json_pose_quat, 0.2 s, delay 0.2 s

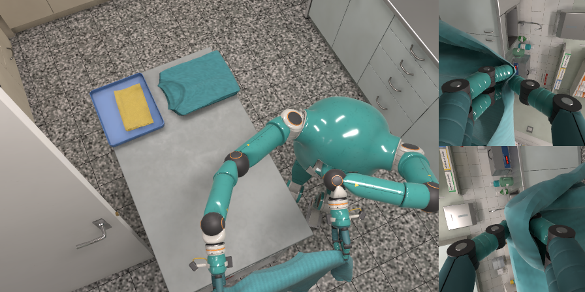R 793 -261 482, 84 41 -35, -31 -16 -94, 0, tips 0 -5 146, 12 5 147, -12 4 147. L 534 52 483, 84 41 -36, 32 16 93, 0, tips 0 4 142, 12 -7 145, -12 -8 145. Base. Camera 853 -233 1794, -38 -14 -92, -34 94 -1
{"right": {"position": [0.793, -0.261, 0.482], "rotation": [0.482, -0.699, 0.434, -0.302], "gripper": 0.000, "thumb": [0.000, -0.005, 0.146], "index": [0.012, 0.005, 0.147], "middle": [-0.012, 0.004, 0.147]}, "left": {"position": [0.534, 0.052, 0.483], "rotation": [0.300, 0.433, 0.701, 0.481], "gripper": 0.000, "thumb": [0.000, 0.004, 0.142], "index": [0.012, -0.007, 0.145], "middle": [-0.012, -0.008, 0.145]}, "base": [0.000, 0.000, 0.000]}

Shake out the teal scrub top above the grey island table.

{"right": {"position": [0.795, -0.282, 0.415], "rotation": [0.476, -0.732, 0.407, -0.269], "thumb": [0.000, 0.019, 0.132], "index": [0.012, -0.015, 0.137], "middle": [-0.012, -0.015, 0.137]}, "left": {"position": [0.522, 0.020, 0.414], "rotation": [0.266, 0.408, 0.733, 0.475], "thumb": [0.000, -0.010, 0.134], "index": [0.012, 0.008, 0.138], "middle": [-0.012, 0.007, 0.139]}}
